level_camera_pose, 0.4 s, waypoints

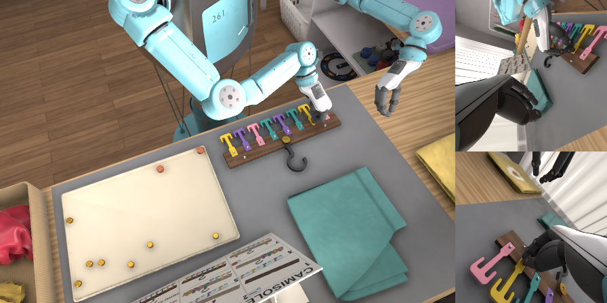R 247 843 597, 1 100 -1, 54 -1 -84, 0, tips 15 42 124, 24 51 125, 6 47 124. L 422 733 539, 18 86 -47, 86 10 51, 10, tips 15 -34 124, 21 -59 125, 4 -59 125. Base. Camera 880, -4 87 49, 100 5 0
R562711399501600499554499416000t500500500i500500500m500500500 L605683385518586453586510551010t500500500i500500500m500500500 B500500500

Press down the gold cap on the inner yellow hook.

R561711399500600500554500416000t500506498i499498499m500498500 L606683385518586453586510551010
